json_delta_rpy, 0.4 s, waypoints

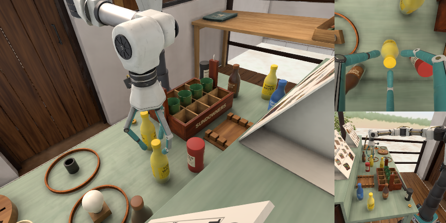R 468 -745 157, 0 0 -100, 77 64 0, 52, tips 0 -32 200, 28 17 200, -28 16 200. Base. Camera 719 -1056 566, -43 67 -60, 87 48 -9

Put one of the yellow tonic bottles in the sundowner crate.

{"arm": {"position": {"x": -0.4, "y": 0.5, "z": -8.9}, "rotation": {"roll": -0.2, "pitch": -0.1, "yaw": -0.1}, "thumb": {"thumb_x": 0.0, "thumb_y": -0.6, "thumb_z": 0.0}, "index": {"index_x": 0.6, "index_y": -0.3, "index_z": 0.0}, "middle": {"middle_x": -0.8, "middle_y": 0.3, "middle_z": -0.1}}, "base": {"forward": 0.1, "left": -0.1, "turn_left": 0.0}}
